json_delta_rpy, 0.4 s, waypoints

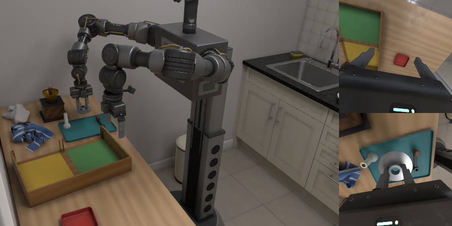R 476 -349 119, 0 0 -100, -100 5 0, 33. L 539 233 326, 0 0 -100, 0 100 0, 110. Base. Camera 969 1256 1010, -48 -73 -49, -85 53 5

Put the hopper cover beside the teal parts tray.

{"right": {"position": {"x": -1.7, "y": 1.1, "z": -78.0}, "rotation": {"roll": -0.1, "pitch": -0.4, "yaw": 0.0}, "grip": 0.00}, "left": {"position": {"x": -0.3, "y": -0.8, "z": 0.2}}, "base": {"forward": -0.4, "left": 0.0, "turn_left": 0.0}}
